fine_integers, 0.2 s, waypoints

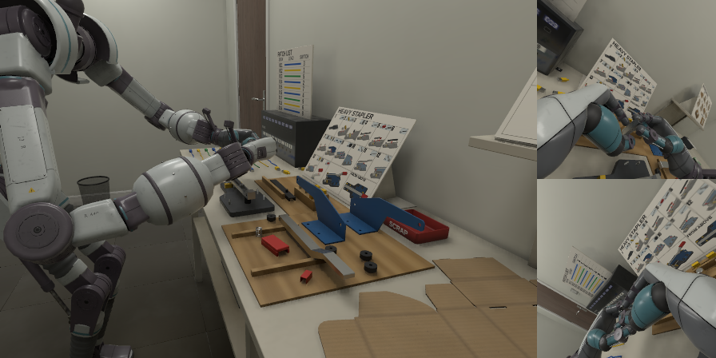R 643 -39 166, -15 99 -7, 99 15 -2, 1, tips 21 42 154, 24 72 156, 8 55 86. L 636 -13 140, 22 -95 -24, -98 -22 -1, 11, tips 21 -36 153, 23 -80 155, 9 -54 93. Camera 534 -1143 385, 14 95 -30, 99 -14 0
64341,-3877,16621,-11598,-13178,-10536,59,2103,4225,15366,2403,7159,15594,848,5488,8577,63571,-1323,14027,15661,-12568,12332,1116,2126,-3573,15323,2348,-8025,15459,865,-5433,9318

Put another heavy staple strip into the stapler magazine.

64344,-3885,16623,-11600,-13177,-10533,0,2219,4769,15244,2486,6613,15451,848,5487,8565,63580,-1333,14039,15659,-12571,12330,635,2126,-4073,15323,2348,-7725,15459,864,-5431,9327
